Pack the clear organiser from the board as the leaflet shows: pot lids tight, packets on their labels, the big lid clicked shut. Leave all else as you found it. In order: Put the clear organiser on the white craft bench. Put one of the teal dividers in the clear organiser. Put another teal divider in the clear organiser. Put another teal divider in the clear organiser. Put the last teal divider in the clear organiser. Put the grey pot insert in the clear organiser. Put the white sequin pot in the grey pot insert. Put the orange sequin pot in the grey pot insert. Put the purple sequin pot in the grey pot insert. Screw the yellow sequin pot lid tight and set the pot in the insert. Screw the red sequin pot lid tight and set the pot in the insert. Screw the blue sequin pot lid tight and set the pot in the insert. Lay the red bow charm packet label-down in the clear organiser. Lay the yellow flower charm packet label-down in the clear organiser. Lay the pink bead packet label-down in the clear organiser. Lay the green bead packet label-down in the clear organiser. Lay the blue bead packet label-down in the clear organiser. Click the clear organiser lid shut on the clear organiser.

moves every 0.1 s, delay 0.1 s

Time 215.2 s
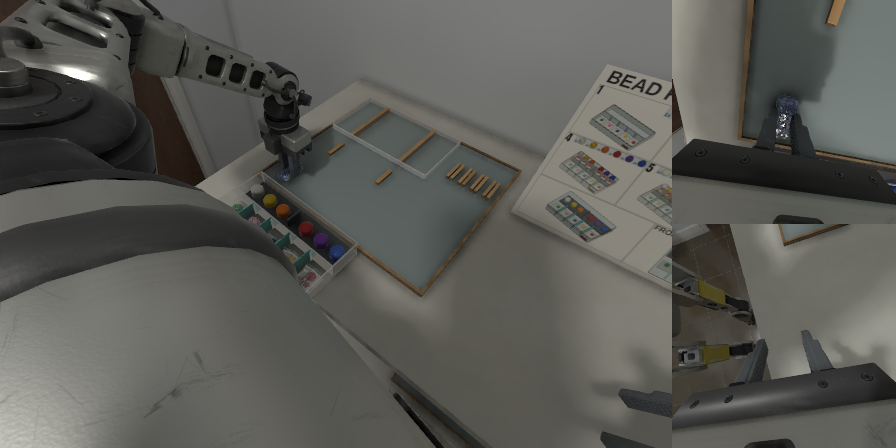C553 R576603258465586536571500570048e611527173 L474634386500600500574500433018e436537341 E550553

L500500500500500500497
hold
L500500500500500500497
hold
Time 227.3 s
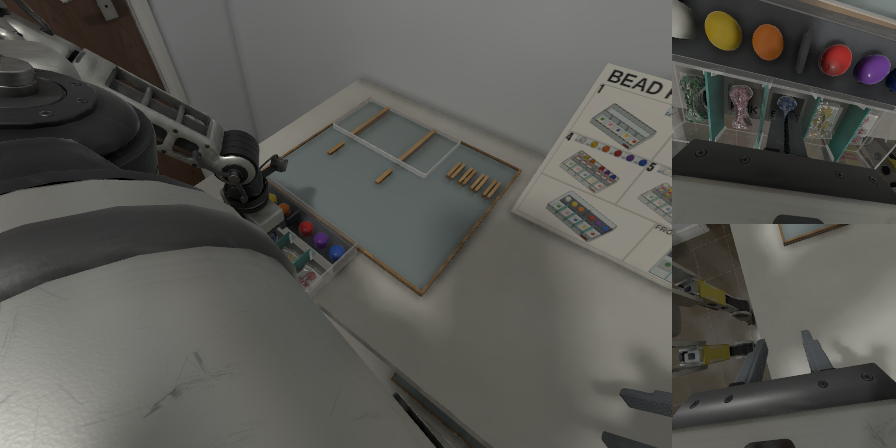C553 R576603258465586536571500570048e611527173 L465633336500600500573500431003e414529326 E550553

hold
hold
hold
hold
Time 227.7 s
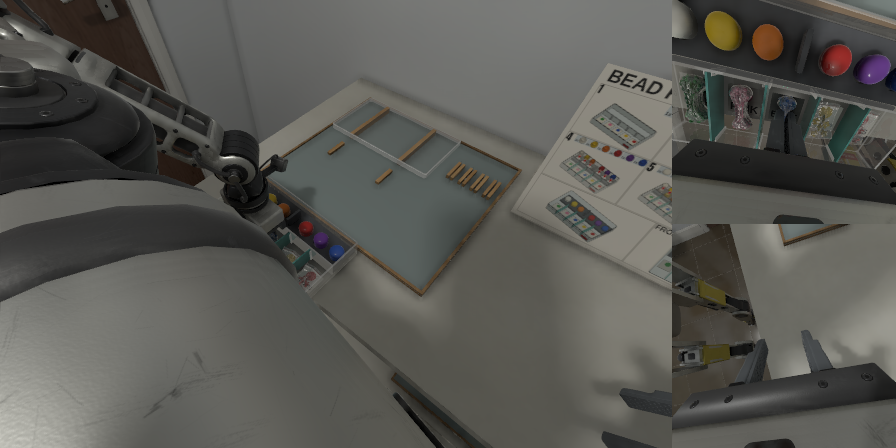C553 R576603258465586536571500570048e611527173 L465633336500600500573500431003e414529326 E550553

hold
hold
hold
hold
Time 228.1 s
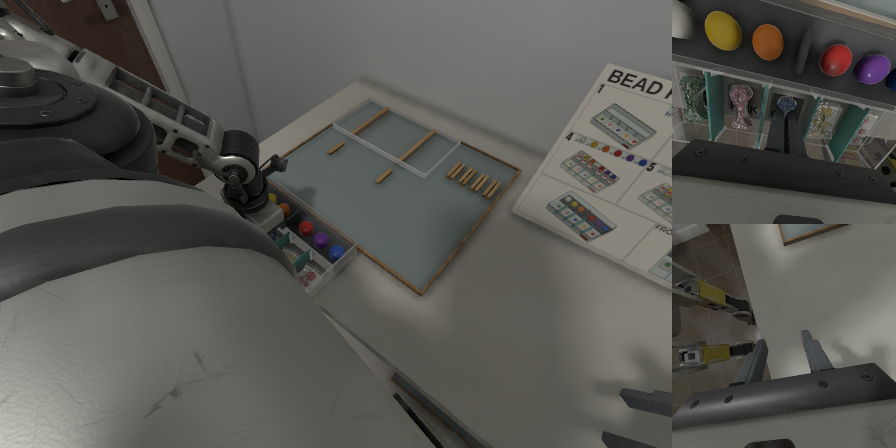C553 R576603258465586536571500570048e611527173 L465633336500600500573500431003e414529326 E550553

hold
hold
R509502506498506499460 L500500500500500500523
R520503513495513499460 L500498500
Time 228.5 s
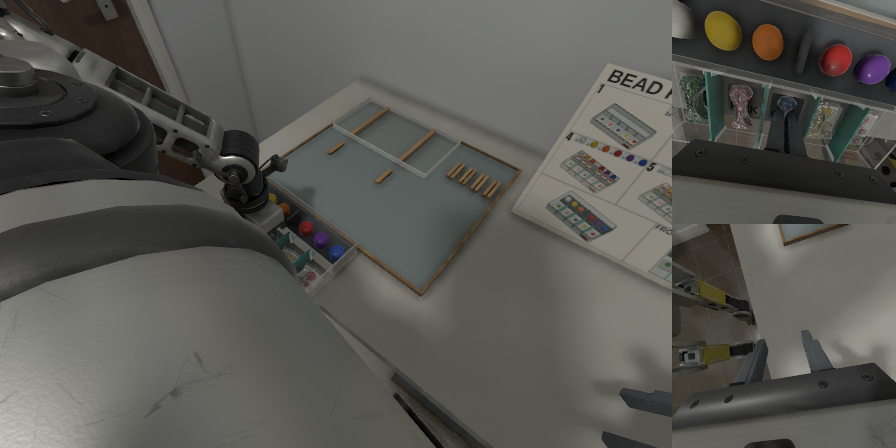C553 R576603258465586536571500570048e611527173 L465633336500600500573500431003e414529326 E550553

R530505520493521498467 L500490500
R538506524492526497500 L500482500
R542506526493528497500e502493527 L502476500
R542506526494529497500e501493529 L507475502500500499500e491497489
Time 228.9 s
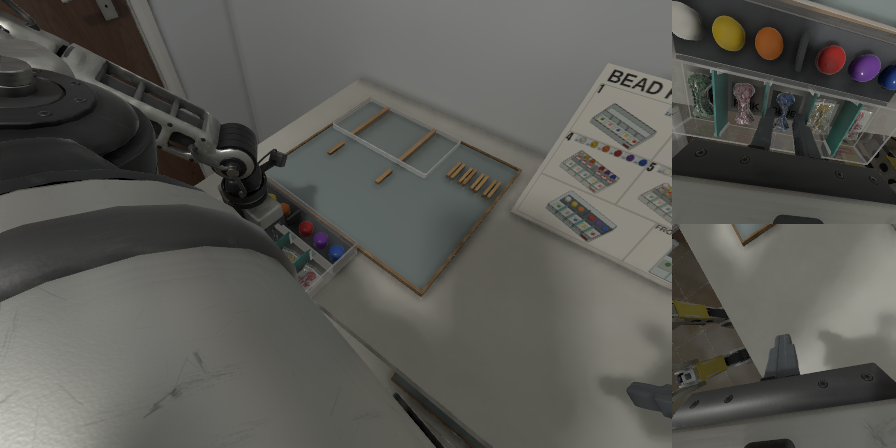C553 R586605264475590536585503552000e612526181 L465630335500600500573500431026e412528323 E550553

R541507526496529497500e500497527 L521481506502500497500e501505499
R540507525497528497500e499500526 L536488509503501496500e512510512
R538507524498527497500e498501526 L546491511504502496500
R535509522499525497500e497503526 L549494512504502495500
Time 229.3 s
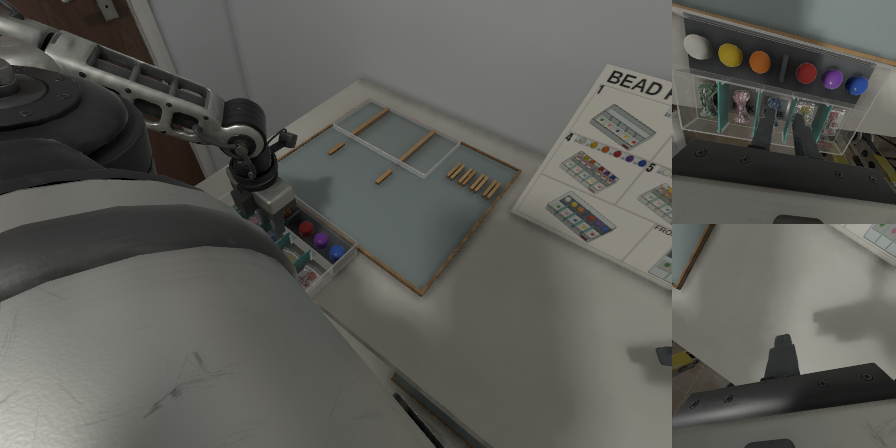C553 R606608277496594535600502507000e612525193 L474621338503600503572499431026e412529324 E550553

R527510517501519497500e497504521 L550496512504502495500
R518509511501512498500 L550496512504502495500
R509505505500506499500 L551495512504502494500
R502502502500502499500 L552496512505502494500
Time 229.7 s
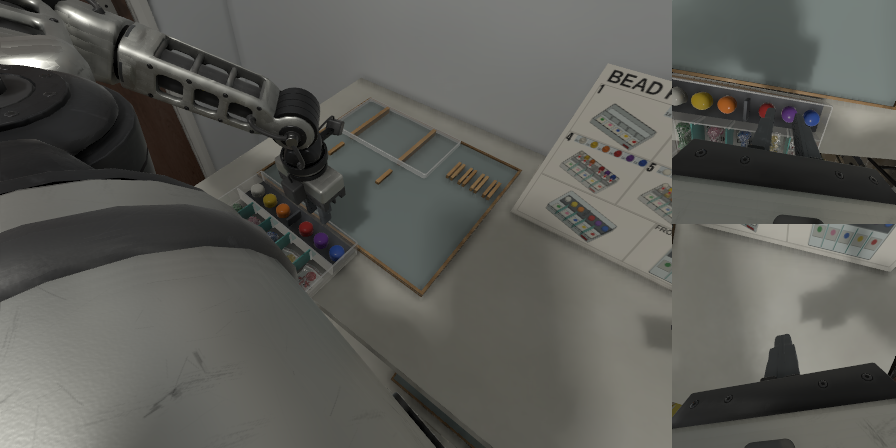C553 R618612284509594533597499478000e611526202 L496619343510599508570499429026e425532335 E550553

L551496512505501495500
R500500500 L551496512505501495500
L550497513505502494500
L549498512504502494500
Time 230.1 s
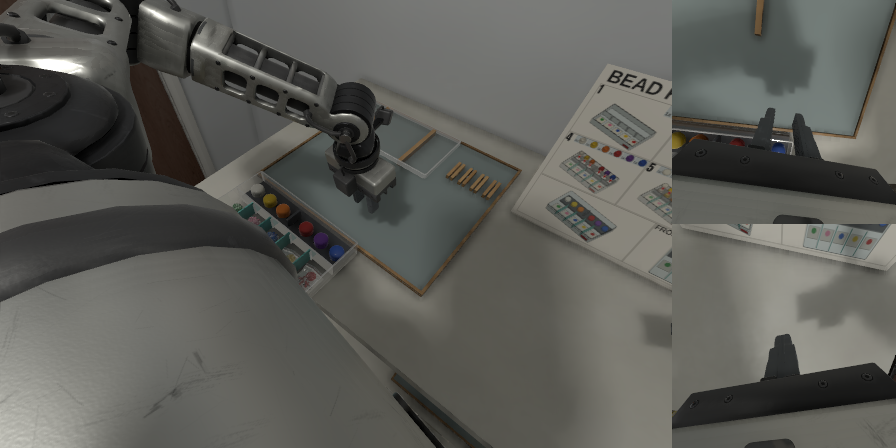C553 R619612285510594533597498476000e611526203 L518617348518597515568498427026e442535343 E550553

L547498511504502495500
L543499510504502496500e535503506
L534503509504501496500e528501504
L523505506e520503502
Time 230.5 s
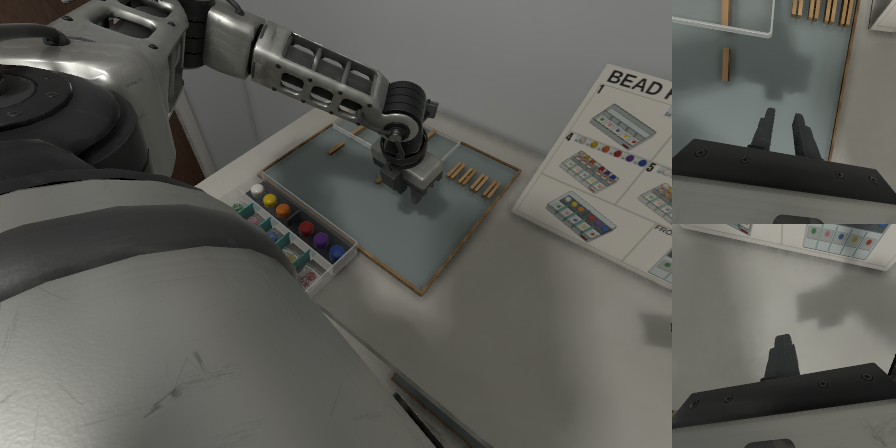C553 R619613285510594533597498476000e610526203 L538617353526595520566498425026e457538347 E550553

L511504503501500499500
hold
L500500500
hold
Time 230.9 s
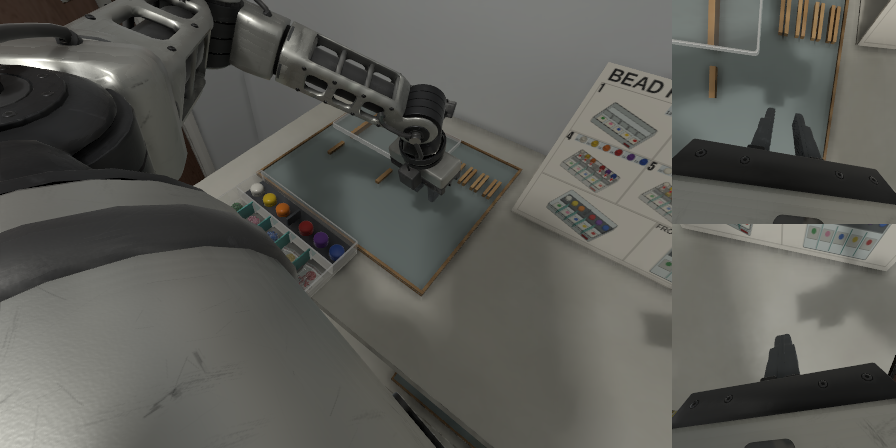C553 R619612285510594533597498476000e611526203 L545617354528594522566498425026e463538347 E550553

hold
B500500503
B500500509
B500500516
B500500523
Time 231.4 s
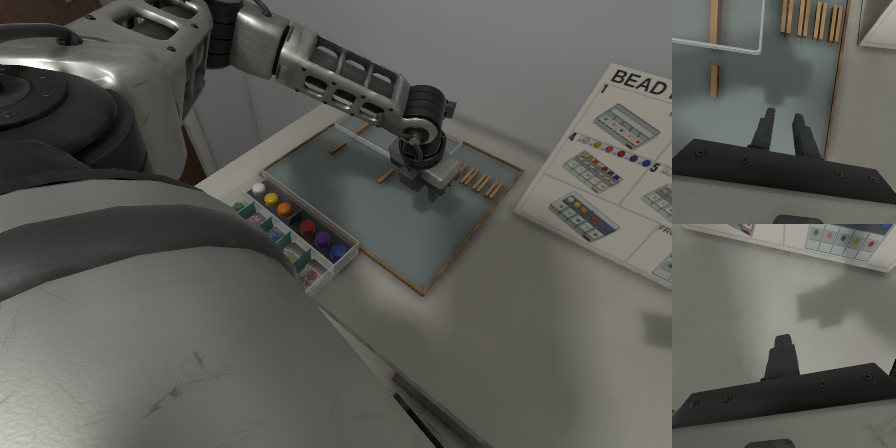C553 R619612285510594533597498476000e610526203 L545617354528594522566498425026e463538347 E550553

B500500530
L499500501 B500500536
B500500542
R499500501 B500500547
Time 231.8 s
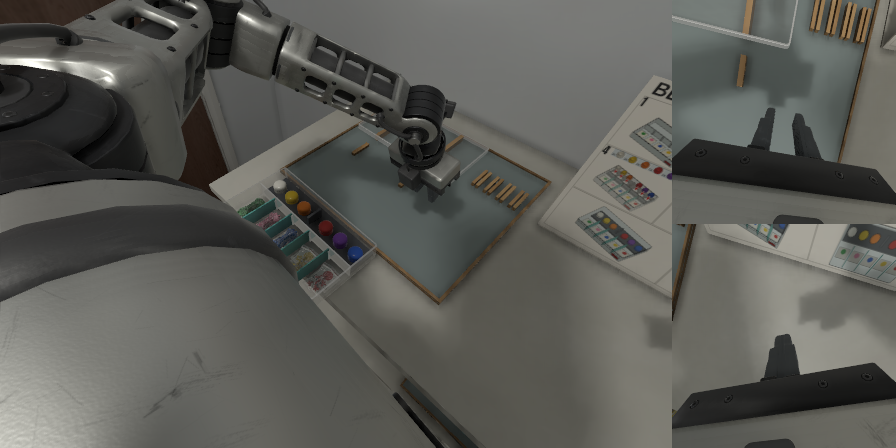C553 R619612285510594533597498476000e611526203 L544617354528593522566498425026e463538347 E550553

B500500553
B500500558
L499500500 B500500563
B500500567
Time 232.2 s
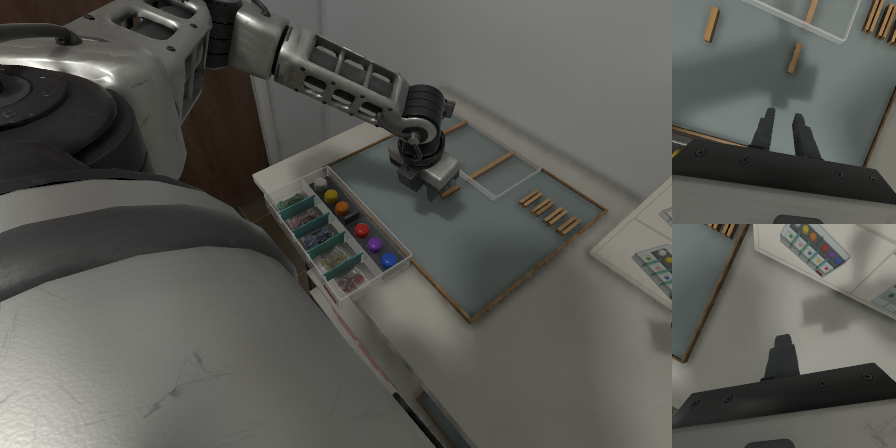C553 R619612285510594533597498476000e611526206 L544617355528593522566498425026e460538346 E550553

B500500571
B500500575
R500500501 B500500578
B500500580
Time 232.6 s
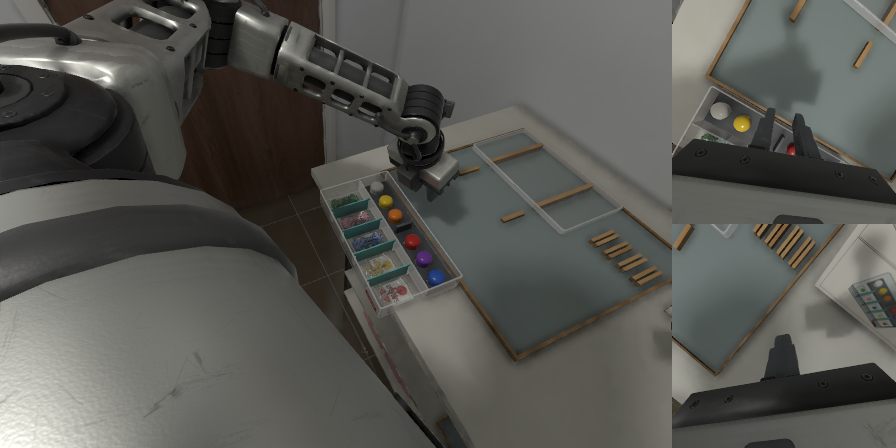C553 R619612285510594533597498476000e611526206 L544617355528593522566498425026e459538346 E550553

B500500582
B500500583
B500500584
B500500585
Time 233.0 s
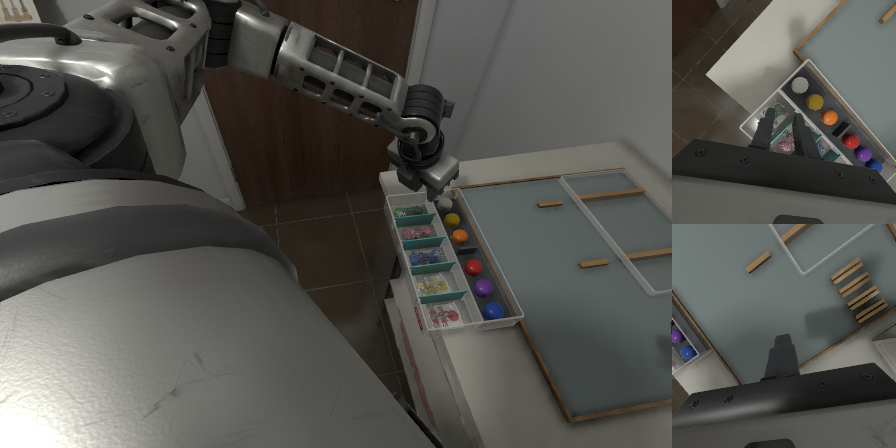C553 R619612285510594533597498476000e611526207 L544617355528593522566498425026e458538346 E550553

B500500585
B500500584
B500500583
B500500581
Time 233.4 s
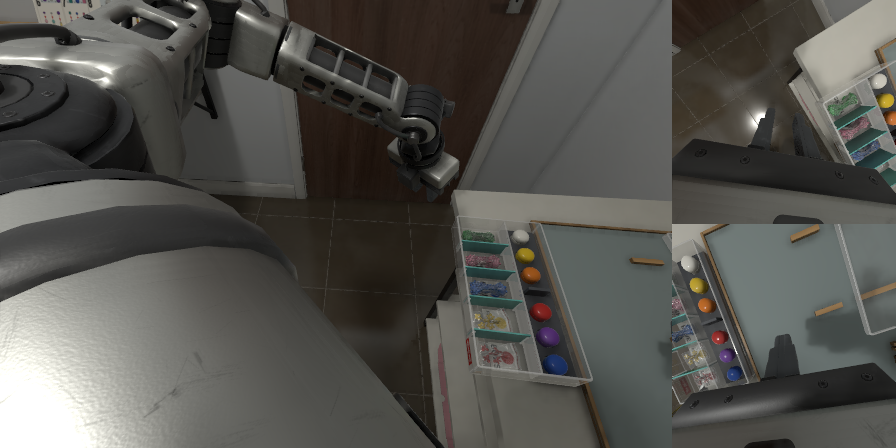C553 R619612285510594533597498476000e610526203 L544617354528593522566498425026e462538347 E550553

B500500579
B500500576
B500500573
B500500569
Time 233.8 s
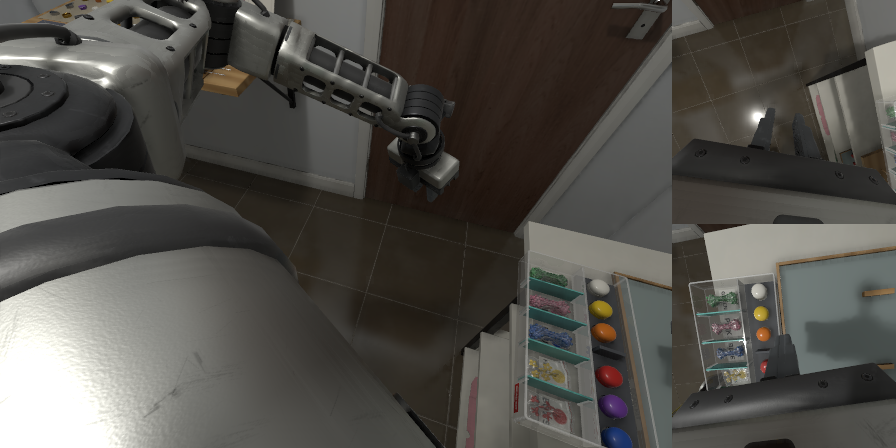C553 R619612285510594533597498476000e610526203 L544617354528593522566498425026e462538347 E550553

B500500564
R500499499 B500500560
B500500555
B500500550
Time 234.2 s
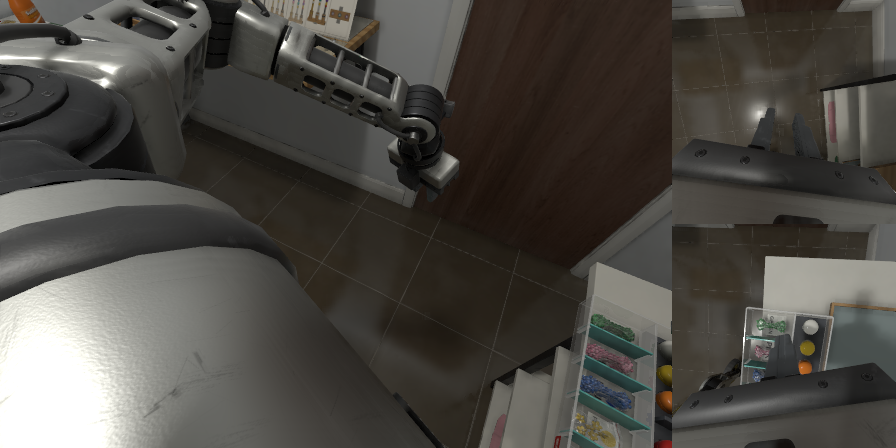C553 R619612285510594533597498476000e610526203 L544617354528593522566498425026e462538347 E550553

B500500544
L501500500 B500500538
B500500532
R501500499 B500500525
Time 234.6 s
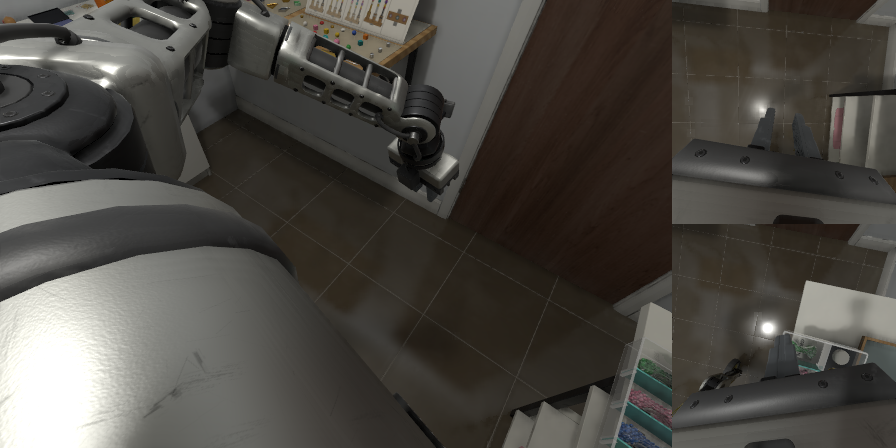C553 R619612285510594533597498476000e611526203 L544617355528593522566498425026e462538347 E550553

B500500519
B500500512
L501500499 B500500506
B504500501
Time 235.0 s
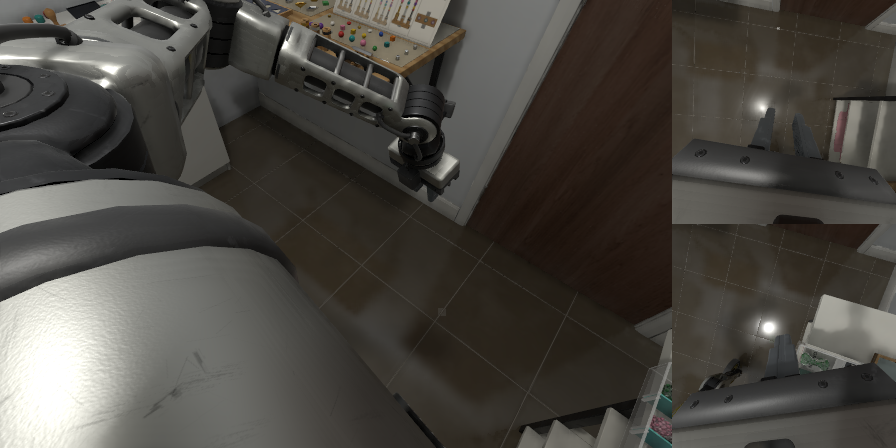C553 R619612285510594533597498476000e611526203 L544617355528593522566498425026e463538347 E550553

B513500500
R501501500 B524500500
B534500500
B543500500
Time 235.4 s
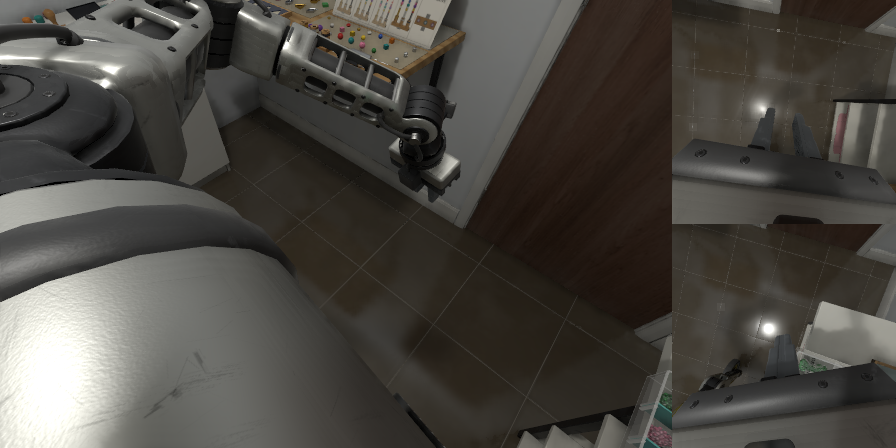C553 R619612285510594533597498476000e611526203 L545617354528593522566498425026e463538348 E550553

B551500500
B558500500
B563500499
B566500499
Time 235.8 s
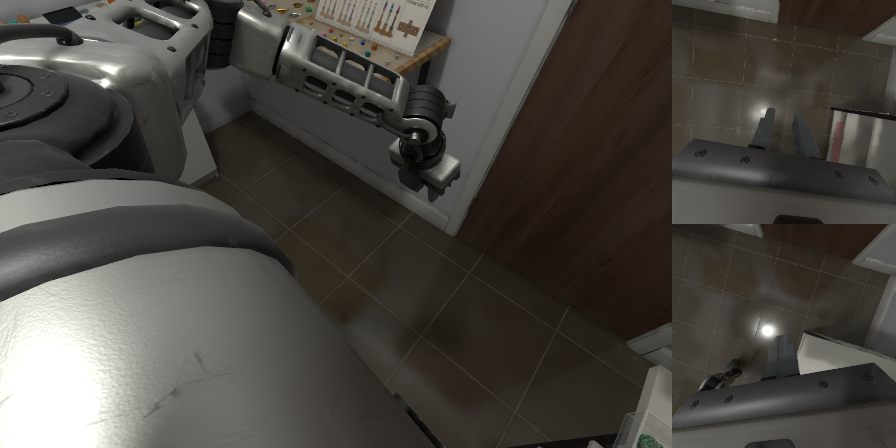C553 R619612284510594533597498476000e611526203 L545617354528593522566498425026e463538347 E550553

B567500500
B567500500
B565500500
B561500499
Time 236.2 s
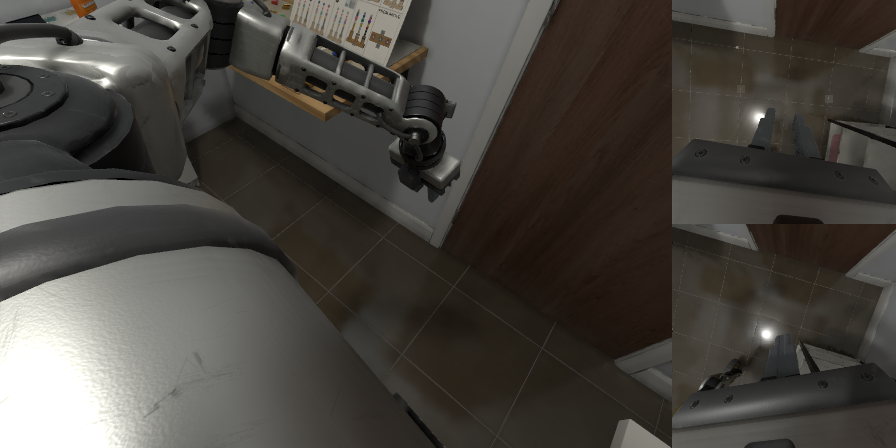C553 R619612284510594533597498476000e613526205 L545617354528594522566498425026e466538349 E550553

B556500500
B549500500
B541500500
B531500499
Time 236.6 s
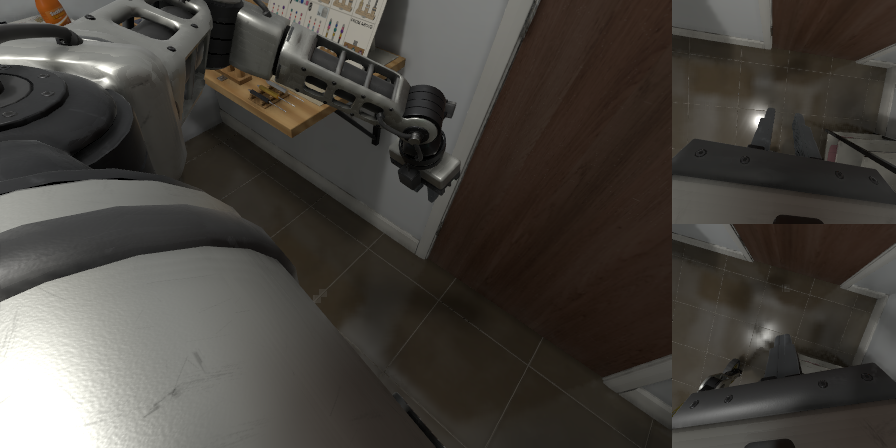C553 R619612284510594533597498476000e610526202 L545617354528594522566498425026e463538347 E550553

B521500500
B511500500
B503500499
B499500497
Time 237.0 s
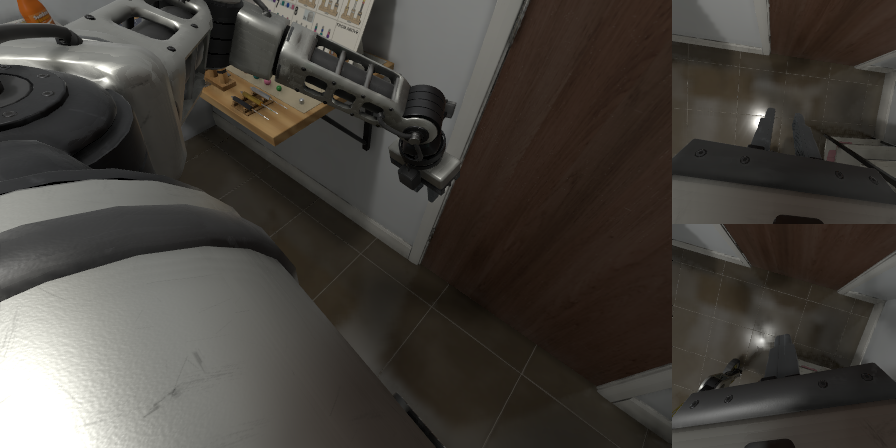C553 R619612284510594533597498476000e611526203 L544617354528594522566498425026e463538347 E550553

B499500494
B500500491
B501500488
B501500486
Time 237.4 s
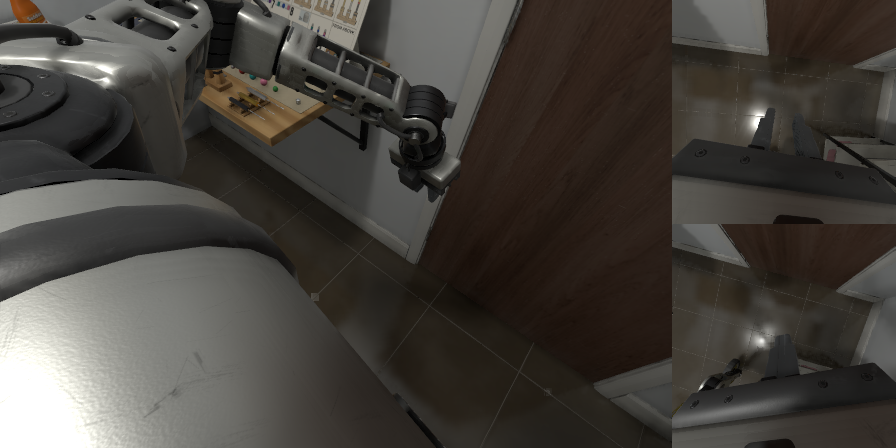C553 R619612284510594533597498476000e611526203 L545617354528593522566498425026e463538347 E550553

B501500485
B500500484
B500500484
B500500484
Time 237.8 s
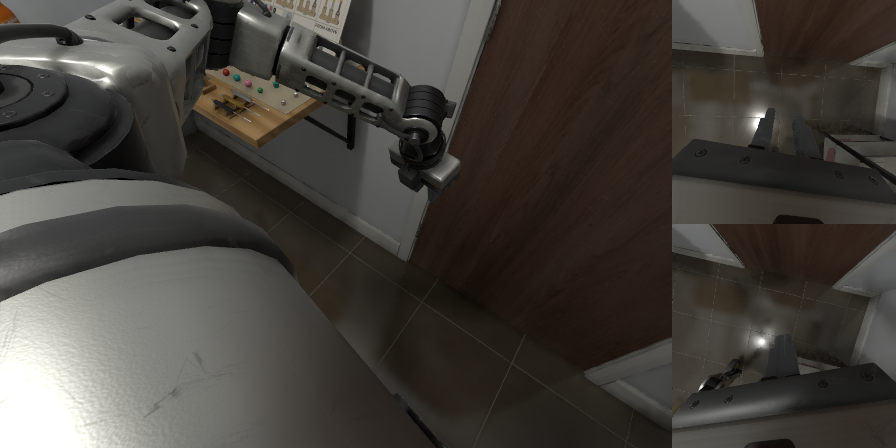C553 R619612284510594533597498476000e611526202 L545617354528594522566498425026e463538347 E550553

B500500485
B500500486
B500500489
B500500492
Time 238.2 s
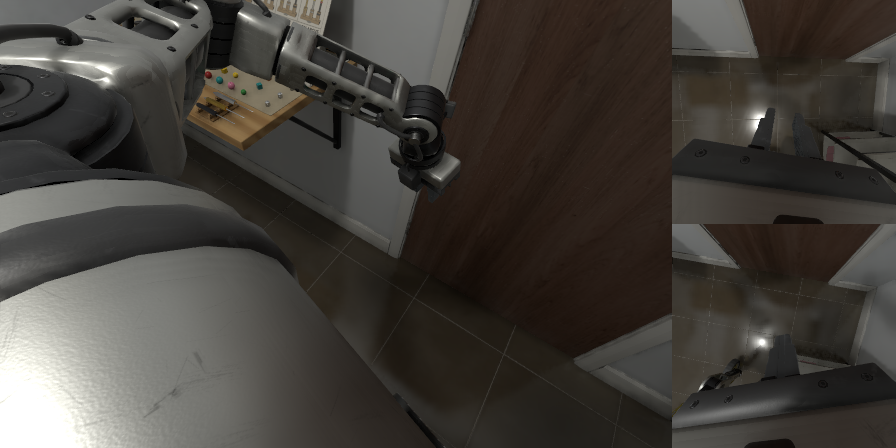C553 R619612284510594533597498476000e611526203 L545617354528594522566498425026e463538347 E550553

B500500494
hold
hold
hold
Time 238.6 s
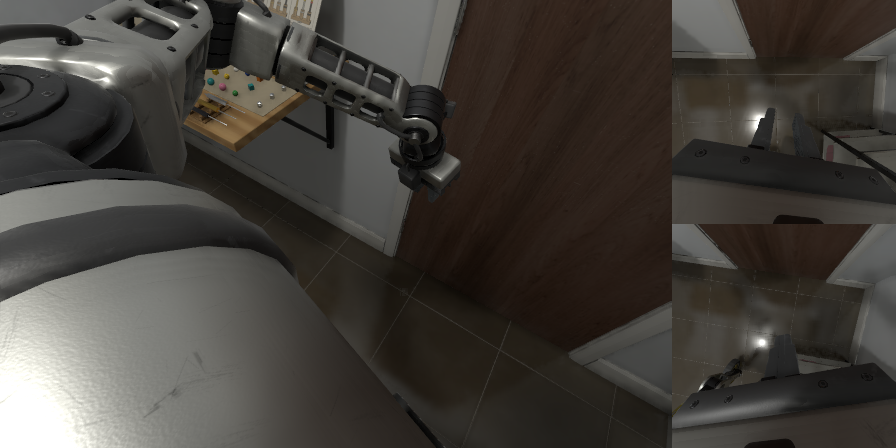C553 R619612284510594533597498476000e611526203 L545617354528594522566498425026e463538347 E550553

B500500499
B500500498
B500500497
B500500496
B500500496
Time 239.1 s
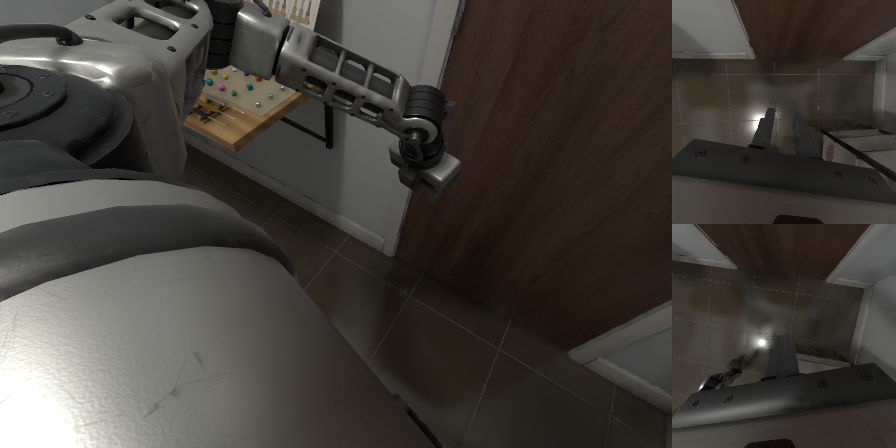C553 R619612284510594533597498476000e611526203 L545617354528594522566498425026e463538347 E550553

B500500496
B500500495
B500500495
B500500494
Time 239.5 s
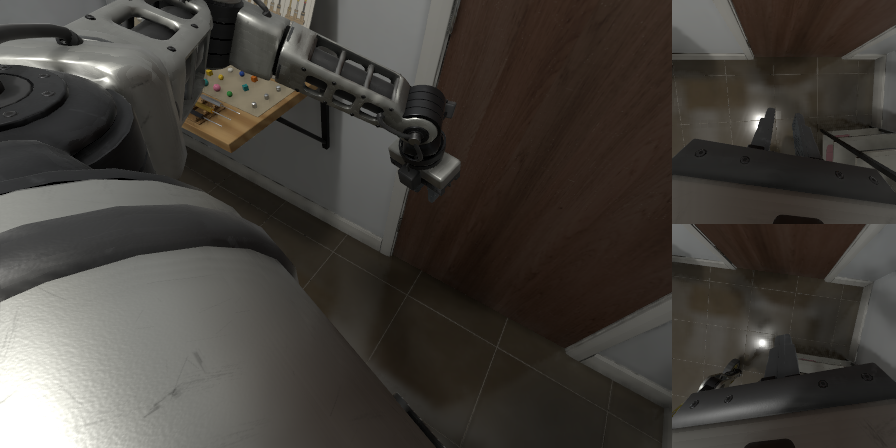C553 R619612284510594533597498476000e611526202 L545617354528594522566498425026e463538347 E550553

B500500494
B500500493
B500500493
B500500493
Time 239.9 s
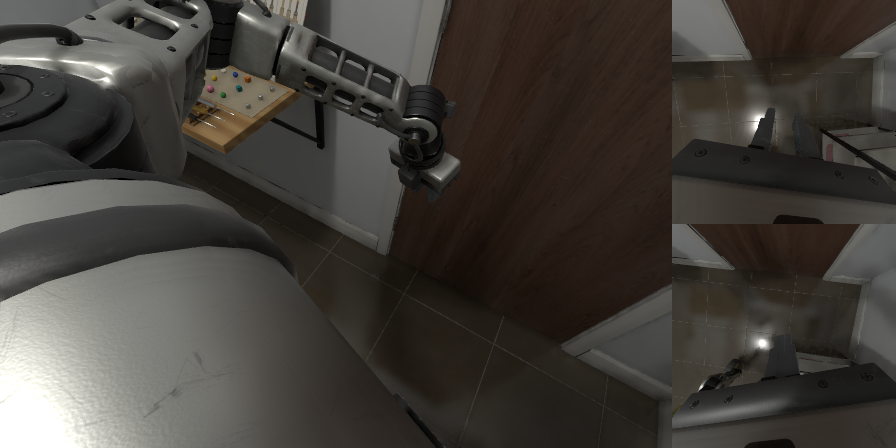C553 R619612284510594533597498476000e611526203 L545617354528594522566498425026e463538347 E550553

B500500493
B500500492
B500500491
B500500491
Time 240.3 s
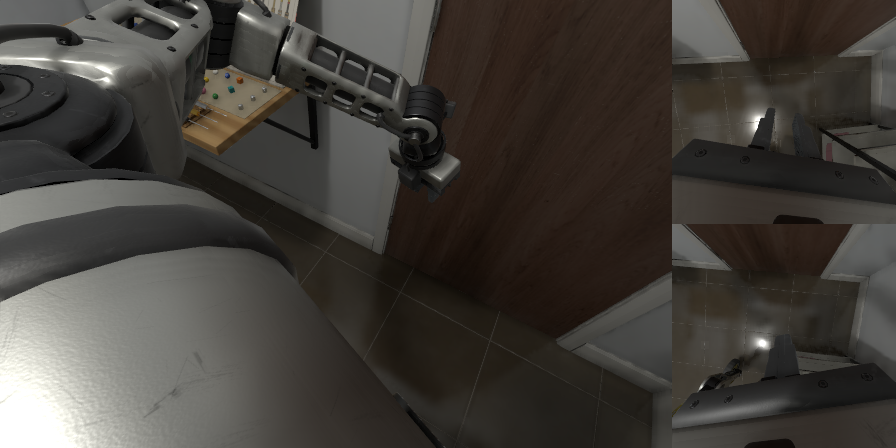C553 R619612284510594533597498476000e611526202 L545617354528594522566498425026e463538347 E550553

B500500491
B500500491
B500500491
B500500492
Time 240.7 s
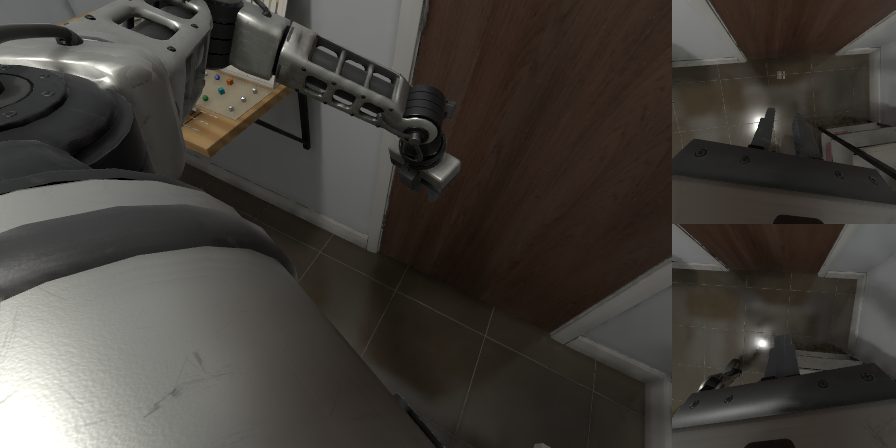C553 R619612284510594533597498476000e611526202 L545617354528594522566498425026e463538347 E550553

B500500492
B500500491
B500500491
B500500491
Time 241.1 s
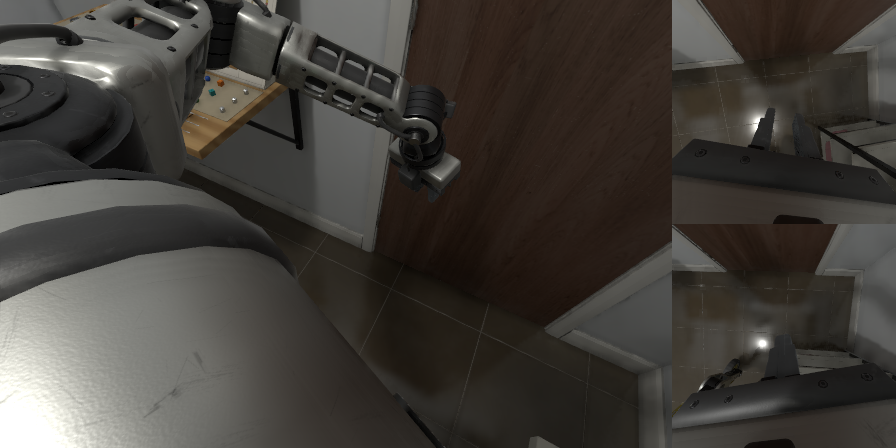C553 R619612284510594533597498476000e611526202 L545617354528594522566498425026e463538347 E550553

B500500491
B500500491
B500500492
B500500492
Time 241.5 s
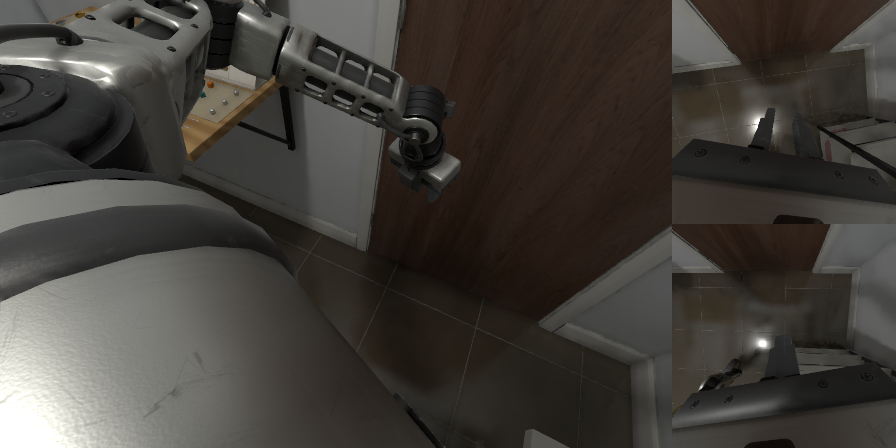C553 R619612284510594533597498476000e611526203 L545617354528594522566498425026e463538347 E550553

B500500501
hold
hold
hold
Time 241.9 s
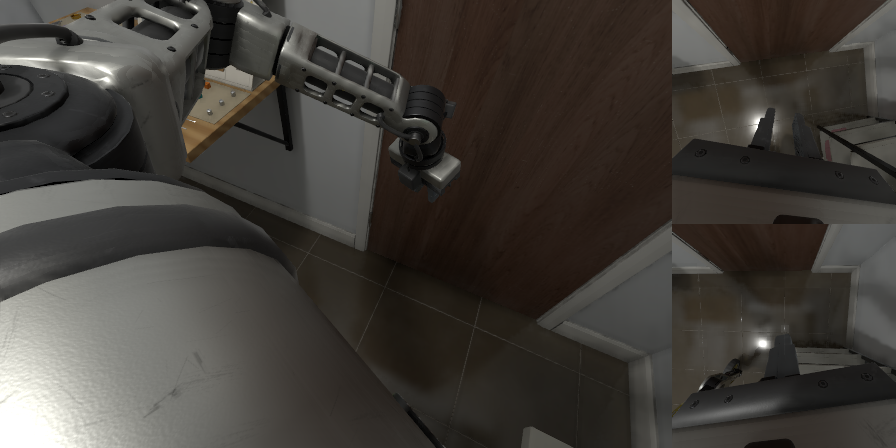C553 R619612285510594533597498476000e611526203 L545617354528594522566498425026e463538347 E550553

hold
hold
hold
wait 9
B500500502
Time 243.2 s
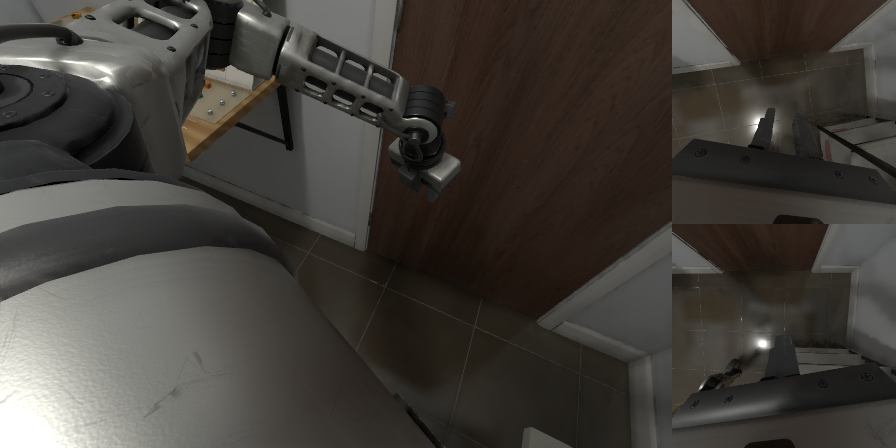C553 R619612284510594533597498476000e611526203 L545617354528594522566498425026e463538347 E550553

B500500506
B500500509
B500500508
B500500498
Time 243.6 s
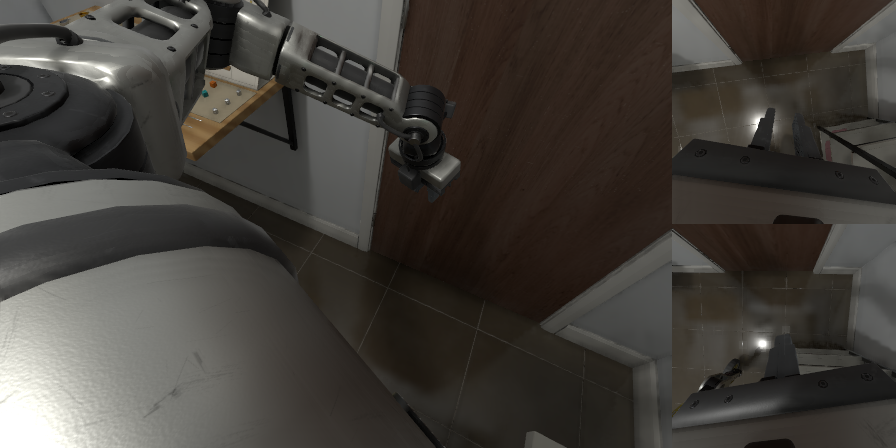C553 R619612284510594533597498476000e611526202 L545617354528594522566498425026e463538347 E550553

B500500492
B499500487
B497500481
L500500500 B496500471
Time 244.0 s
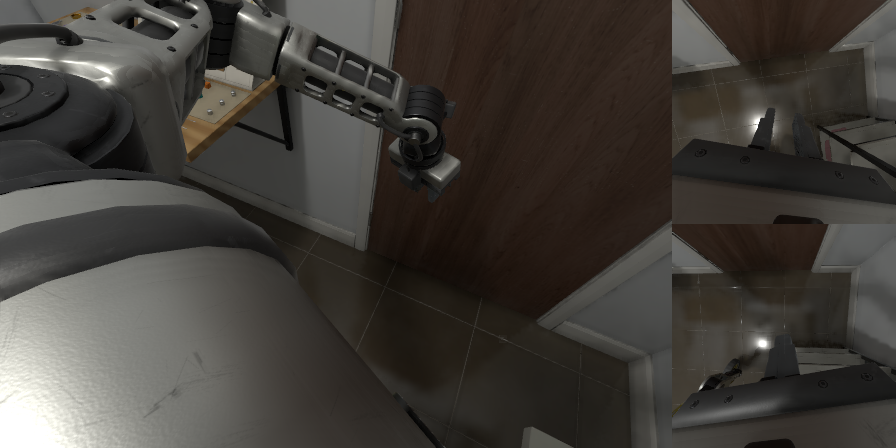C553 R619612284510594533597498476000e611526203 L545617354528594522566498425026e462538347 E550553

R500500499 B496500463
R501500499 L501500499 B495500456
B494500449
B493501442
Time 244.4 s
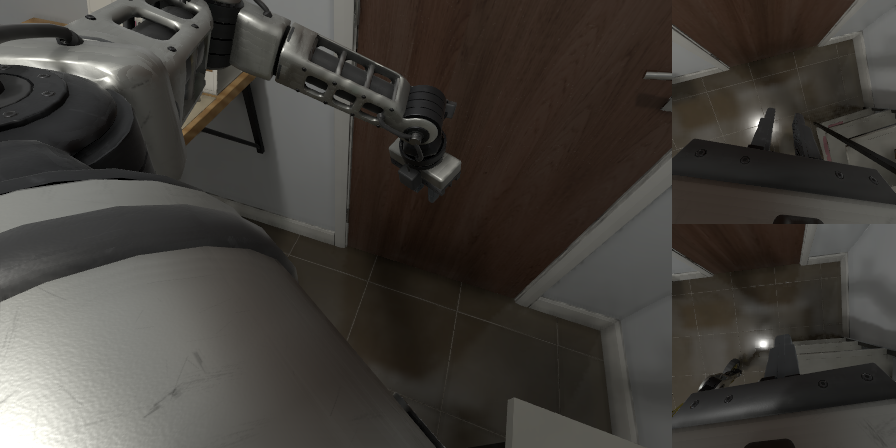C553 R619612284510594533597498476000e611526205 L545617354528594522566498425026e461538347 E550553

R500500499 B493501436
L501500500 B492501431
B492500427
R500500499 B491500423
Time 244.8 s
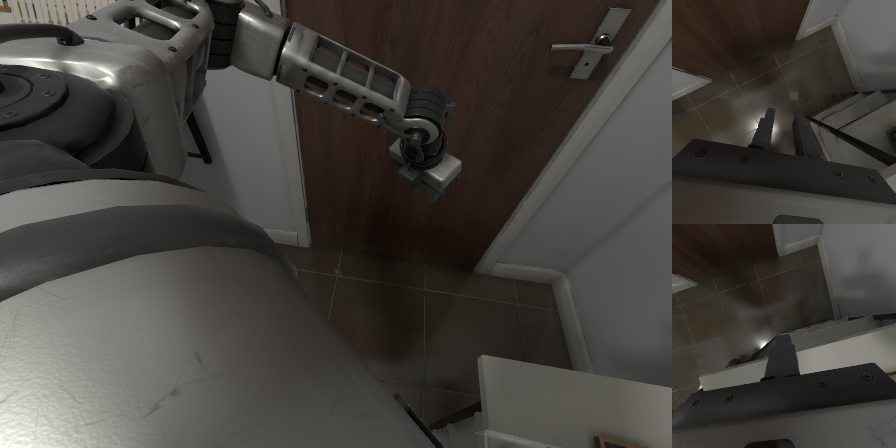C553 R619612284510594533597498476000e611526206 L545617354528594522566498425026e460538346 E550553

B491501420
B491501418
L500500500 B491501417
B490500418
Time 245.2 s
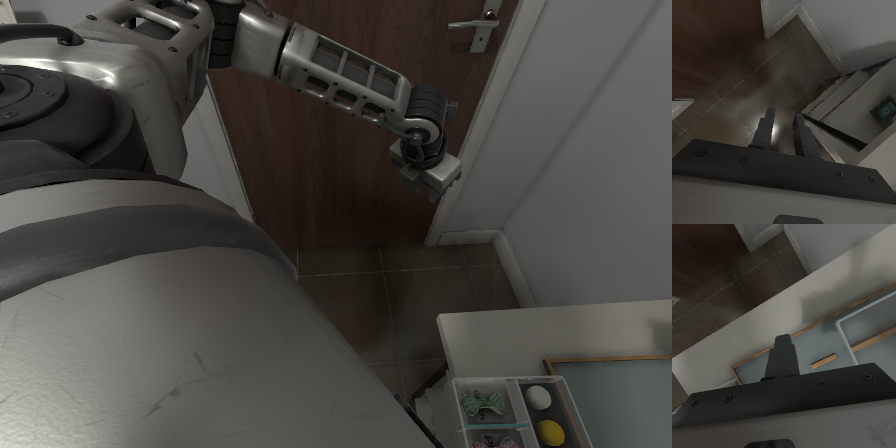C553 R619612284510594533597498476000e612526206 L545617354528594522566498425026e460538346 E550553

B490500419
B491501420
B491501422
B492501426
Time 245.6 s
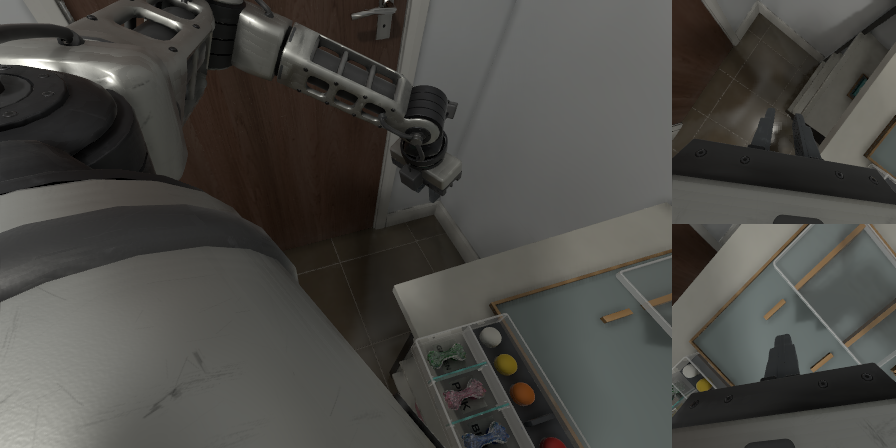C553 R619612284510594533597498476000e612526206 L545617354528594522566498425026e460538347 E550553

B492500431
B493500437
B493500443
R500500501 B494501449
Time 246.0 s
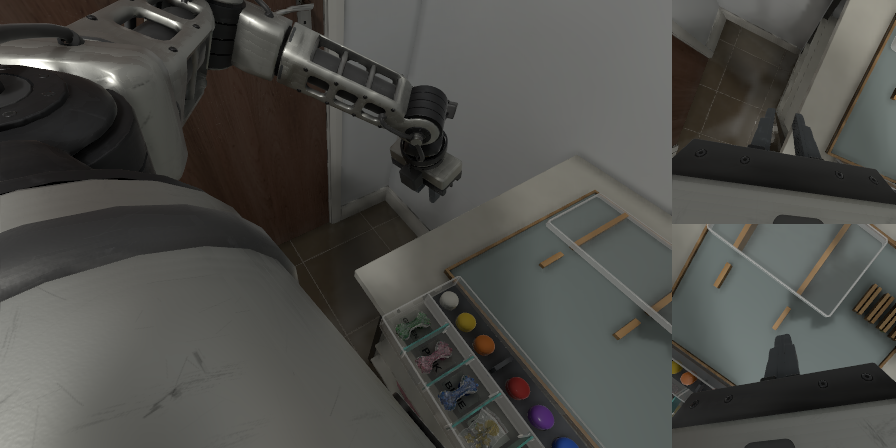C553 R619612284510594533597498476000e611526205 L545617354528594522566498425026e461538347 E550553

L499500500 B495501455
B496500463
L499500501 B497500472
R500500500 B498500480
